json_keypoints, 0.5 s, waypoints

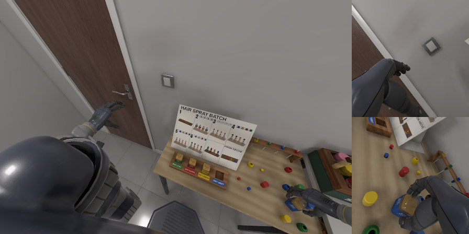R 388 -466 56, 0 0 -100, 66 75 0, 54, tips 15 12 124, 24 81 125, 6 80 125, -10 40 65, -21 39 59. L 365 451 293, 71 1 -71, -71 -1 -71, 96, tips 15 12 123, 21 -106 124, 4 -106 125, -13 -107 122, -28 -104 102. Base. Camera 105 30 732, 62 26 -74, 39 -92 0
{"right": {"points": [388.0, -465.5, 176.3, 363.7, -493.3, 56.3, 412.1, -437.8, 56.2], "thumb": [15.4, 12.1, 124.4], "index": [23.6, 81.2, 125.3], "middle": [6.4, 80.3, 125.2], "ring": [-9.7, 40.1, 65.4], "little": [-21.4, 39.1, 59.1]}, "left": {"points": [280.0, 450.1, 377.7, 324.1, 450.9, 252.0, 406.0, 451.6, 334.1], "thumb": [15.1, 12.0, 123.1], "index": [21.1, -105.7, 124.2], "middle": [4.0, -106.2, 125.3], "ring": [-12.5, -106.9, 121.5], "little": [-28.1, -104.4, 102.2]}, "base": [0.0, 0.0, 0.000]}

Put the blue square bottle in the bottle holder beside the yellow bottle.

{"right": {"points": [387.3, -465.4, 172.4, 366.9, -489.0, 52.4, 407.6, -442.4, 52.3], "thumb": [15.3, 20.9, 124.5], "index": [23.7, 73.0, 125.5], "middle": [6.5, 72.1, 125.2], "ring": [-9.8, 40.1, 66.5], "little": [-20.6, 39.1, 59.3]}, "left": {"points": [280.1, 450.2, 377.7, 324.2, 450.8, 251.9, 406.0, 451.6, 334.1]}, "base": [-0.1, -0.1, 0.000]}
